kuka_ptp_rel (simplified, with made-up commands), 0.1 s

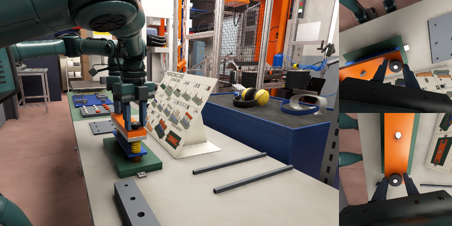R joints 109 29 -110 102 -76 77 142, 445 -98 144, 0 0 -100, 96 28 0, 40. L joints 98 30 -96 101 97 -86 -142, 448 92 147, 0 -1 -100, 52 85 -1, 40. Torso joints 418. Base. Camera 258 -681 337, 44 86 -25, 89 -45 1

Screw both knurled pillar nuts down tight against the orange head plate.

R: PTP_REL {A1 -0.54, A2 0.05, A3 0.08, A4 0.06, A5 -0.48, A6 -0.10, A7 -11.46}
L: PTP_REL {A1 -0.11, A2 -0.05, A3 -0.34, A4 -0.07, A5 0.16, A6 0.47, A7 11.46}
SET_torso({t1 3.0})
